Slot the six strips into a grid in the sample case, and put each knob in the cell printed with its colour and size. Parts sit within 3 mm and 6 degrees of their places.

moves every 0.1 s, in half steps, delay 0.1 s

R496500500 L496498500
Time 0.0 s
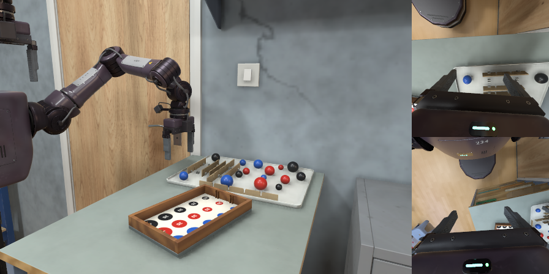C512 R389505413500600501556499583110e325467372 L479567486500600499557500582110e415488525

R496496500 L496494500
R496484500e504488500 L498484500e504486496
R496470498e504470500 L498470500e504470496
R496460500e504460500 L496458500e504460496
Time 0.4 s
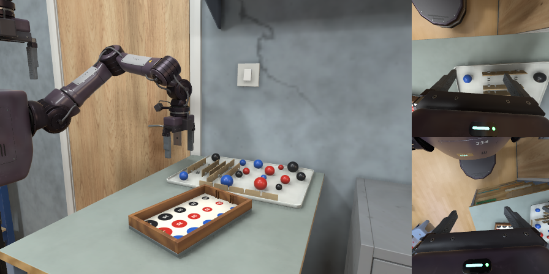C512 R389501413500600501556500583110e325464372 L480564486500600499557501582110e415484525

R496452500e504460498 L496450500e502456494
R496448500e504460498 L496446500e500454494
R496452500e504460498 L496450500e502456494
R496456500e504460500 L498456500e504460494
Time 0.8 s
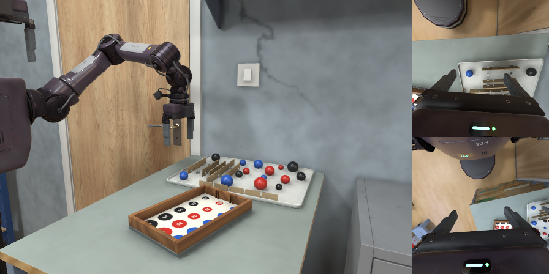C512 R388490413500600500556500583110e325455371 L479553486500600499557501582110e415474525

R498460498e504462500 L498458498e504460496
R498460498e506462500 L498460500e504460496
R496458500e506460500 L496458500e502460496
R496460500e504460500 L496458500e504460496
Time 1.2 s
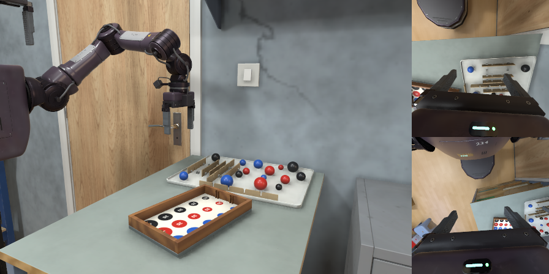C512 R389481413500600501556500583110e325446371 L479544486500600499557501582110e415465525

R496460500e504460500 L496458500e504460496
R496460500e504460500 L496458500e504460496
R496462500e506460500 L498460500e504462496
R496470500e506460502 L498470500e506464498
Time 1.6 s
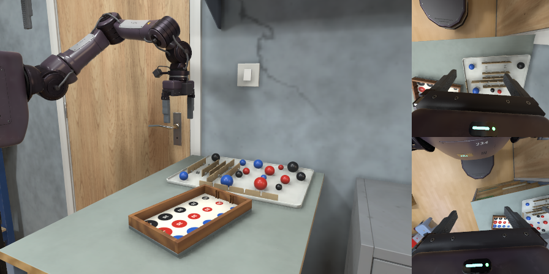C512 R389472413500600501556499583110e325437371 L479535486500600499557500582110e415456525

R496484500e506474504 L496484498e506478498
hold
L496498500
hold
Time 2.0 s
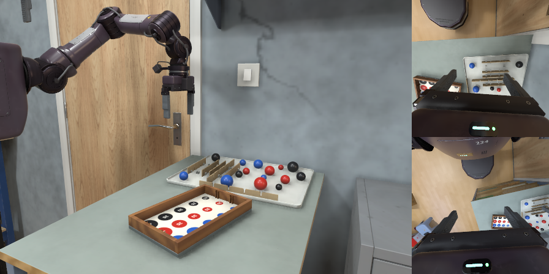C512 R389471413500600501556500583110e325433372 L479533486500600499557501582110e415453525

hold
hold
B501501497
B502503487
B504505472
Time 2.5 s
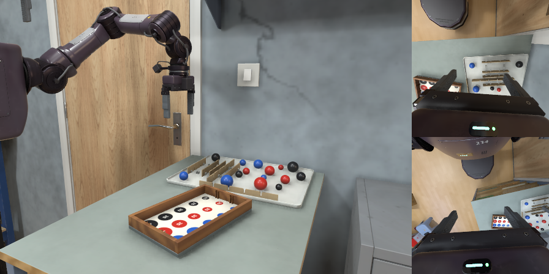C512 R388471413500600500557500582110e324433372 L480533484500600499558501581110e417453524

B507507458
B509510447
B510511439
B511512433
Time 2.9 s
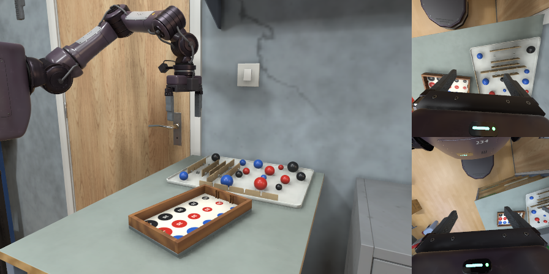C512 R387471405500600501568500574110e317433374 L488533464500600499568501573110e432453509

B512512431
B512513430
B511512433
B509511440
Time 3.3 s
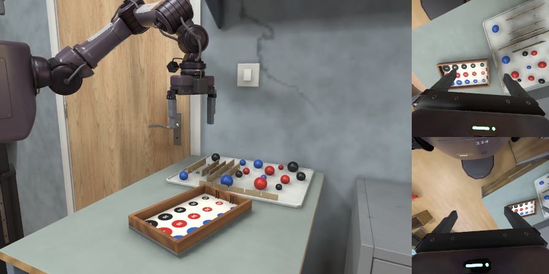C512 R382471393500600501583500555110e307433378 L494533425500600499584501554110e449453486

B508509450
B507507461
B504504474
B502502488
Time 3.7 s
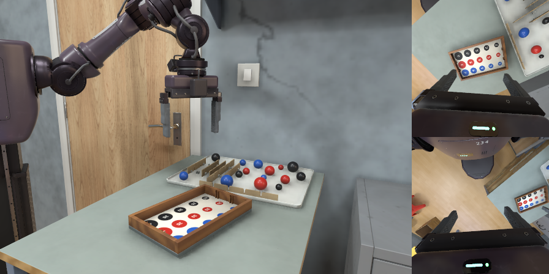C512 R379471387500600501589500545110e302433382 L493533406500600499590500544110e456453471

hold
hold
hold
L498498500
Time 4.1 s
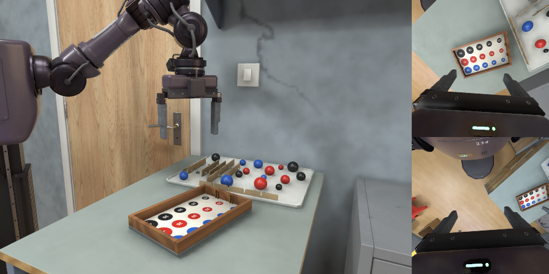C512 R378470387500600500590500544110e302433382 L493533405500600499590501543110e457453470

hold
hold
hold
hold
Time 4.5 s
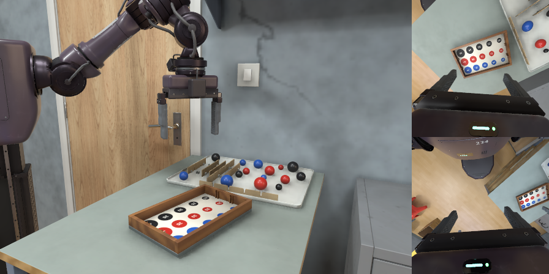C512 R378471386500600500590500544110e302433382 L493533404500600499590500543110e457453470

L505498512500496500460e496494498
L516498525500492500460e490490501
L527498538500488500460e493494510
L536498553500484500500e493496514
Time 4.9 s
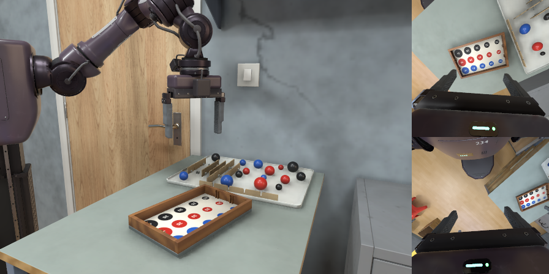C512 R378471386500600500590500544110e302433382 L497533409500600499588501548110e455452472

L548498565500478500500e493494516
L557498576500476498460e497500516
L561500578500474498460
L559506576500472500460
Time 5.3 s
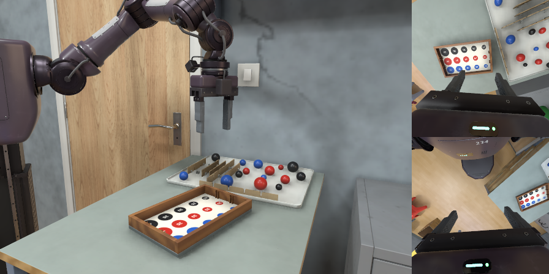C512 R378471387500600500590500544110e302433382 L512533427500600499576501565049e455452477

L551530570502472500460e510512503
L542558559502472498473e516522503
L531578544500472498500e527540512
L520590531500474498500
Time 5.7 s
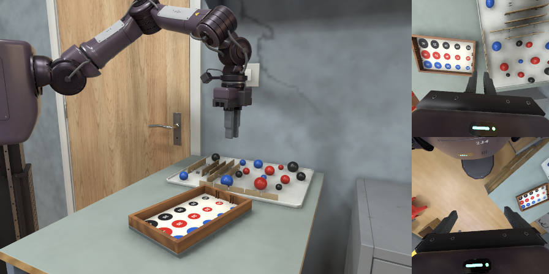C512 R378471386500600500590500544110e302433382 L521545438500600499562501579014e458458479

L513592521500476498500
L507586513500478500500
L501570508500482500500
L498554504500486498500
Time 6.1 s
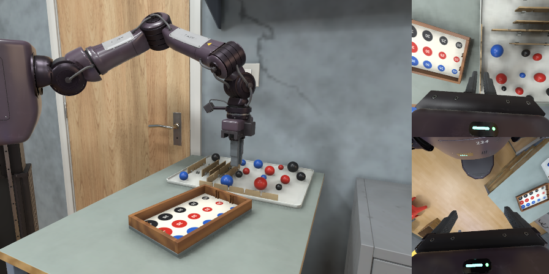C512 R378471386500600500590500544110e302433382 L523565441500600499548501588014e464469482

L496538502
L496528502
L498518502
L498512502
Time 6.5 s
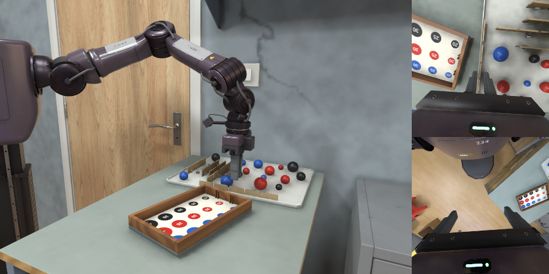C512 R378471386500600500590500544110e302433382 L523572441500600499545500589014e466473482

hold
hold
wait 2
L496498502
L494498502
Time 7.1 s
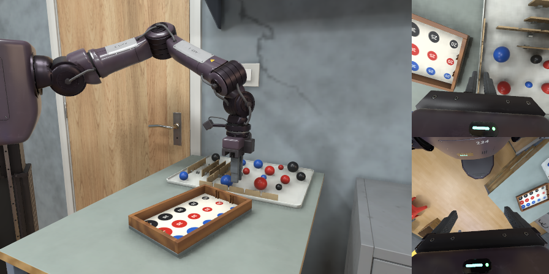C512 R378471386500600500590500544110e302433382 L523573441500600499545500589014e466474482

L492496501
hold
hold
hold
L500508504
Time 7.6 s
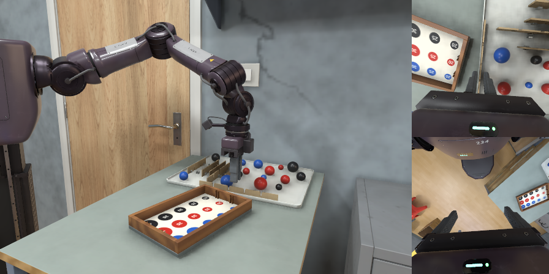C512 R378471386500600500590500544110e302433382 L523573441500600499545500589014e466474482

L502518504
L500524502500498500500
L498524502
L496522502
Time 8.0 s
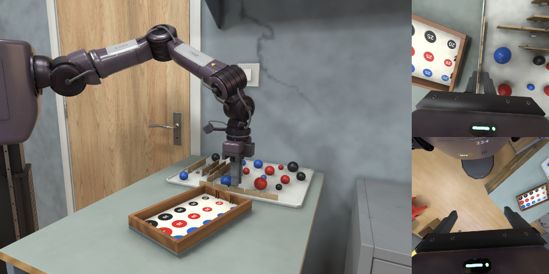C512 R378471386500600500590500544110e302433382 L524577441500600500544500590014e468477482

L496514500
L496510502
L496504502
L496500502
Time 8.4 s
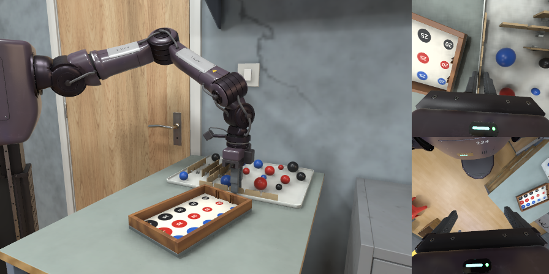C512 R378471386500600500590500544110e302433382 L524581441500600500544500590014e468478481

hold
hold
L496498502500500500486
hold
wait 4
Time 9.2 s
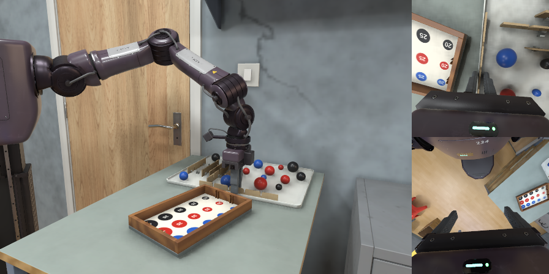C512 R378471386500600500590500544110e302433382 L523581441500600500544500590014e468478481

hold
hold
hold
hold
L496486502
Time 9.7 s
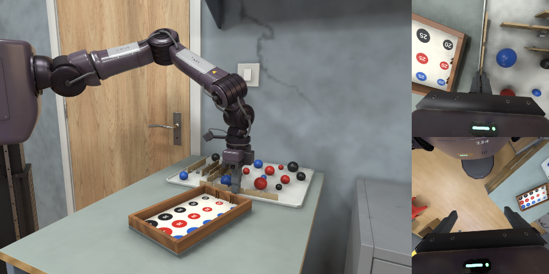C512 R378471386500600500590500544110e302433382 L523581441500600500544500590002e468478481

L496474502
L496460502
L494450500500504500500
L485448491500516500500
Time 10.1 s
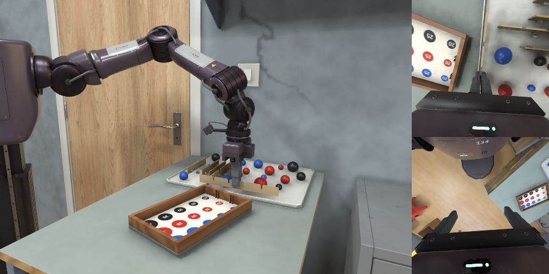C512 R378471386500600500590500544110e302433382 L523572440500600499547501588002e467474482

L475456484500530500500
L468468476500544500500
L464480471500552500500
L462488467500556500500
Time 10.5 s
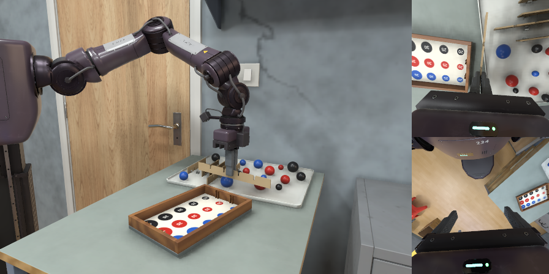C512 R378471386500600500590500544110e302433382 L517566436500600499571500571002e464468482

L462492467500556500500
L460494467500556500500
L460494467500556500500e493478479
L460496467498556500500e494478476
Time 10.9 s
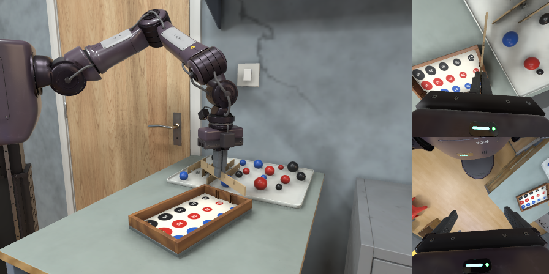C512 R378471386500600500590500544110e302433382 L508565427500600500596500528002e462463479

L460498467498556500500
L460498467500556500500
L462498465500556500500
L460500465500556500500
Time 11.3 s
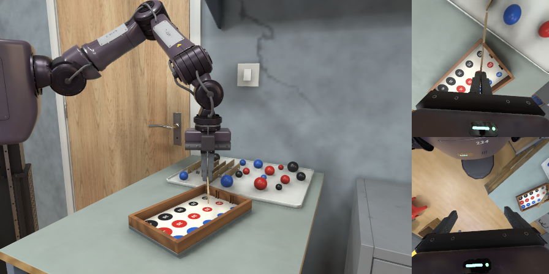C512 R378471386500600500590500544110e302433382 L500566419500600500599500484002e461459474

L460502467500556500500
L462504469498552502500
L466506472496548502500
L475508478498540502500
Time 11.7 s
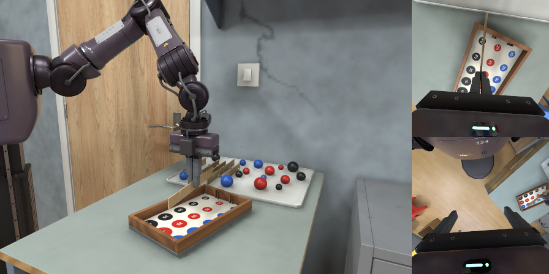C512 R378471386500600500590500544110e302433382 L492567412498600499585501447002e460457470

L481510485498530500500
L487510489496522500500e499498484
L490510493496518502500e501500486
L492508497498510502500e505506492
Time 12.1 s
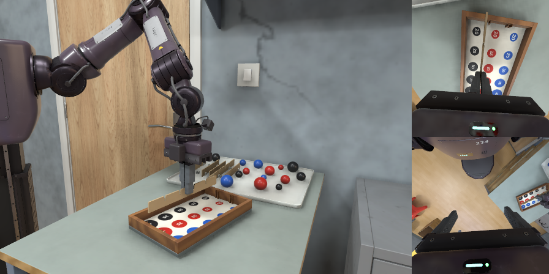C512 R378471386500600500590500544110e302433382 L490570410497600497575501434002e459456467

L496506500
hold
hold
hold
L496502500
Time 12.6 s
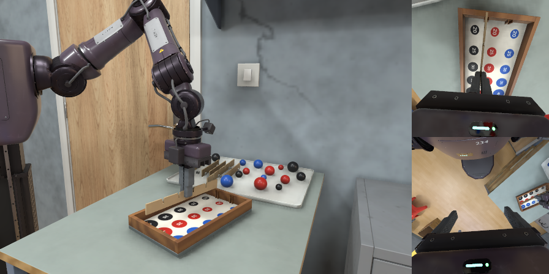C512 R378471386500600500590500544110e302433382 L490571410497600497575500434002e460457467

L498508500500502500500
L500510502
L498508502
L498506504
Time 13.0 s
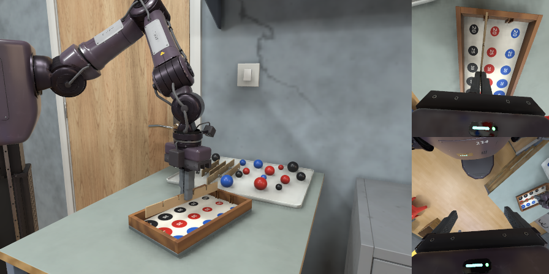C512 R378471386500600500590500544110e302433382 L490573410497600497574501433002e461458466

L500504504
L500504504502500498500
L498506502504500496500
L496510500504500496500
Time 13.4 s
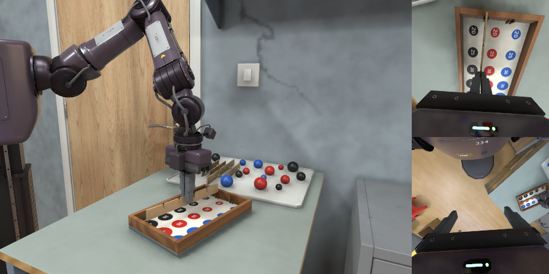C512 R378471386500600500590500544110e302433382 L491575410498600499574501433002e461459464

L496514500
L496516502
L496514504
L496512504
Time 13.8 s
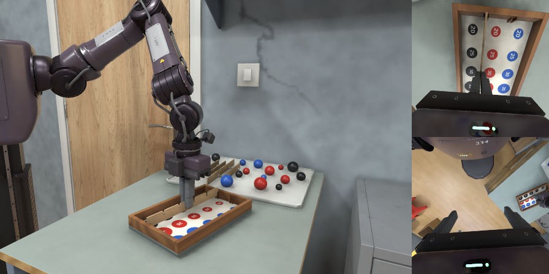C512 R378471386500600500590500544110e302433382 L491579410499600499575500433002e462460463

L496510502
hold
L496500502500500500500
hold
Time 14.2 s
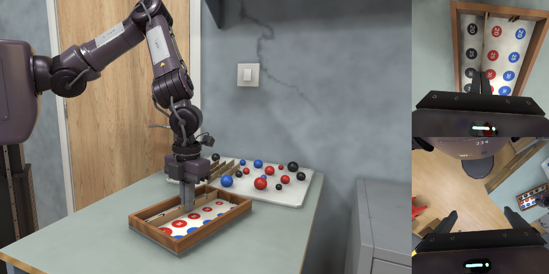C512 R378471386500600500590500544110e302433382 L491580410499600500575500433002e463461462

hold
L496500502500500500514
L496498502500500500510
hold
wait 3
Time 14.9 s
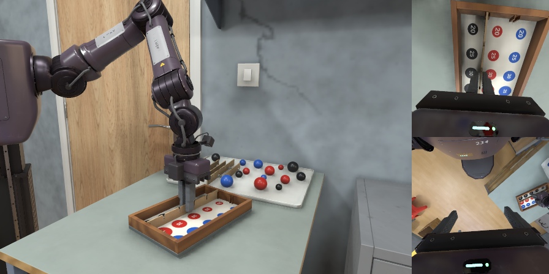C512 R378471386500600500590500544110e302433382 L490580410499600500575501433012e463461462

hold
hold
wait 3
L500498500
hold
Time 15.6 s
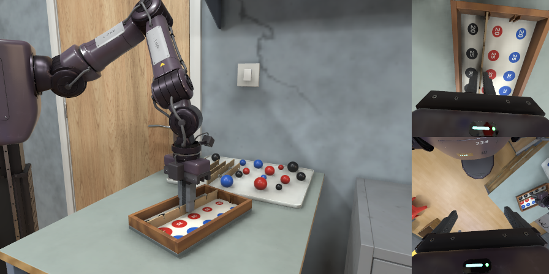C512 R378471386500600500590500544110e302433382 L491580410499600500575501433012e463461462

hold
hold
L496482502
L498466504
L501454512500498500500
